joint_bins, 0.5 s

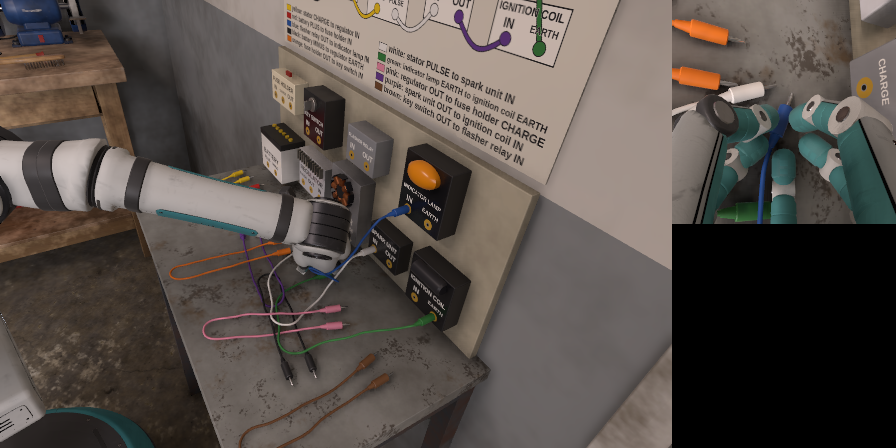R joints 39 31 76 46 75 8, 656 -260 29, 48 51 -72, 54 -81 -21, 23, tips 0 -20 147, 19 -6 146, 11 16 147, -12 16 147, -19 -6 147. Torso joints 347. Base. Camera 216 -711 553, 59 55 -59, 71 -70 5

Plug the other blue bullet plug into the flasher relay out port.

121 131 119 110 131 136 40 128 128 128 128 128 128 128 128 128 128 128 128 128 128 128 128 128 128 128
